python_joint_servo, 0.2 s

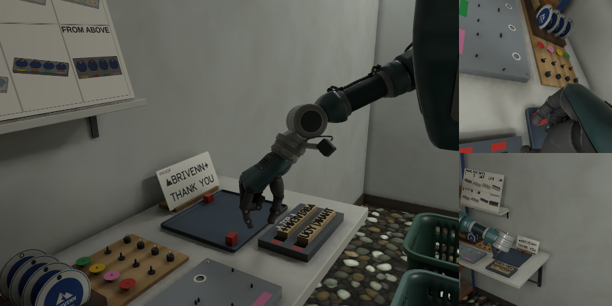R joints 8 76 -43 117 71 -31 -20, 383 -233 61, 2 0 -100, 63 77 1, 18, tips 15 24 124, 15 70 125, 7 44 75, -10 40 66, -21 39 60. Torso joints 780. Base. Camera 87 390 412, 49 -83 -29, -87 -50 -3
arm.servo_j([0.134, 1.327, -0.743, 2.045, 1.247, -0.539, -0.343])
arm.gripper.move(0.018)
arm.move_thumb(0.015, 0.024, 0.124)
arm.move_index(0.015, 0.070, 0.125)
arm.move_middle(0.007, 0.044, 0.075)
arm.move_ring(-0.010, 0.040, 0.066)
arm.move_little(-0.021, 0.039, 0.060)
torso.move(0.780)
base.move(0.000, 0.000, 0.000)

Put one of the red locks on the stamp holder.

arm.servo_j([0.225, 1.262, -0.760, 1.969, 1.447, -0.655, -0.647])
arm.move_index(0.015, 0.069, 0.125)
arm.move_middle(0.006, 0.044, 0.075)
arm.move_ring(-0.010, 0.041, 0.066)
arm.move_little(-0.021, 0.039, 0.059)
